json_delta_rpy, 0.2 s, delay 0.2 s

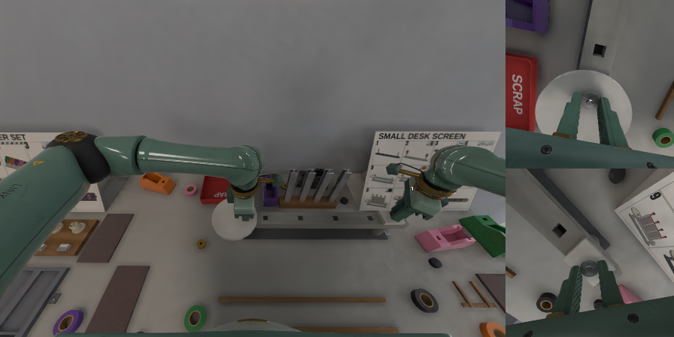R 391 -432 135, 0 1 -100, 86 -51 -1, 22. L 393 21 134, 0 0 -100, -100 1 0, 22. Base. Head 0 47. Camera 145 0 595, 68 0 -73, 0 -100 0

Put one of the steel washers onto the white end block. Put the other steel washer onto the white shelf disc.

{"right": {"position": {"x": 0.0, "y": -0.2, "z": -3.9}, "grip": 0.16}, "left": {"position": {"x": -0.9, "y": -0.2, "z": -3.7}, "grip": 0.16}}
